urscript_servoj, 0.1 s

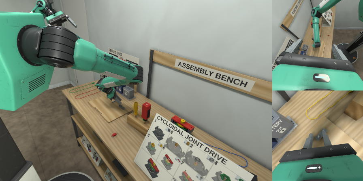R joints 56 35 -98 87 -145 93 143, 560 -323 71, 15 -62 -77, -97 -23 0, 35. L joints 68 24 -39 101 -70 88 -60, 525 6 602, -25 -78 -57, -77 51 -37, 110. Torso joints 893. Base. Camera -357 -576 721, 86 12 -50, 16 -99 4
servoj([0.9759, 0.6194, -1.7019, 1.5104, -2.5309, 1.6298, 2.4893]) # right
rq_move(175) # right
servoj([1.1855, 0.4232, -0.6859, 1.7635, -1.2264, 1.5360, -1.0402]) # left
rq_move(0) # left
set_torso([0.893])
set_base([0.000, 0.000, 0.0000])

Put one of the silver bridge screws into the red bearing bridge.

servoj([0.9736, 0.6178, -1.7025, 1.5050, -2.5321, 1.6256, 2.4885]) # right
set_base([0.000, 0.000, 0.0003])
